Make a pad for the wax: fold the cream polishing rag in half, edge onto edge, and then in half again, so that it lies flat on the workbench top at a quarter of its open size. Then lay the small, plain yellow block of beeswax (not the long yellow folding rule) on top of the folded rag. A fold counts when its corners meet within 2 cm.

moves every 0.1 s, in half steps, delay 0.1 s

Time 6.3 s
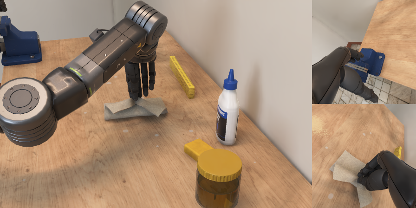C529 R485618466502599488479512597000t517538625i522551626m504546624r487547622l472549609e442589396 L374585532500600500451500413096t515512623i521394624m504394625r487393622l472396602e289556536

R494520527493502496500
R493522523492504498500
R494522519494504498500
R495520517494502498500
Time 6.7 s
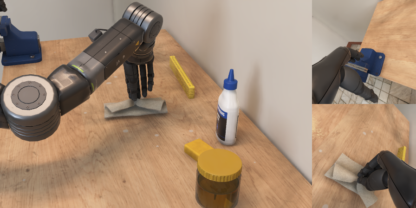C529 R484623472503598481481519596000t517538625i522551626m505546625r487547622l472549609e442592403 L374585532500600500451500413096t515512623i521394624m504394625r487393622l472396602e289556536

R495512511
R496502505
hold
hold
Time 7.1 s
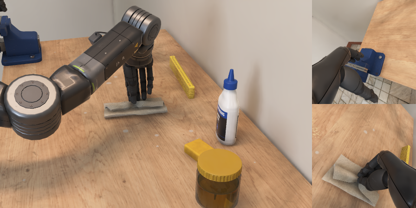C529 R484625474504598480482521596000t517538625i522551626m505546625r487547622l472549609e442592404 L374585532500600500451500413096t515512623i521394624m504394625r487393622l472396602e289556536

hold
hold
R494496498
R494494498
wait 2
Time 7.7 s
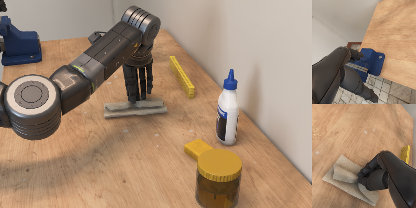C529 R484625474504598480482521596000t517538625i522551626m505546625r487547622l472549609e442592404 L374585532500600500451500413096t515512623i521394624m504394625r487393622l472396602e289556536

hold
R503500505
R507500511
R505500510
